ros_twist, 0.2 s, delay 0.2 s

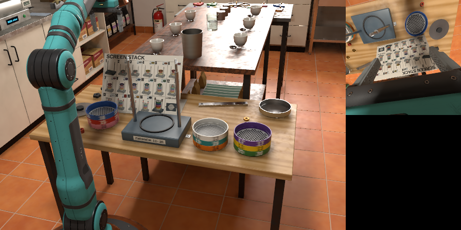R 591 63 467, 0 0 -100, 0 100 0, 110. Base. Camera -760 -631 876, 83 26 -49, 27 -96 -6

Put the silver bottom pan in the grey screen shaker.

twist: {linear: {x: -0.003, y: -0.002, z: 0.002}, angular: {x: 0.00, y: 0.00, z: 0.00}}
gripper: {position: 0.110}
cmd_vel: {linear: {x: -0.053, y: -0.273}, angular: {z: -0.58}}
